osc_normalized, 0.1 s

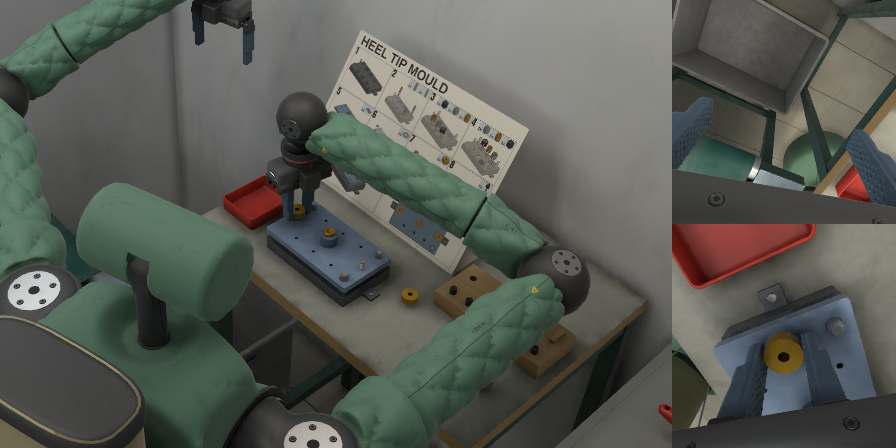R 590 127 69, -1 0 -100, 92 -40 -1, 29. L 797 453 189, 0 0 -100, 0 -100 0, 110. Camera -594 -631 1283, 65 37 -66, 54 -84 6

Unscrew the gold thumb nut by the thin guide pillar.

[0.000, 0.000, 0.003, -0.004, 0.002, 0.001, 0.18, 0.000, 0.000, 0.000, 0.000, 0.000, 0.000, -1.00]
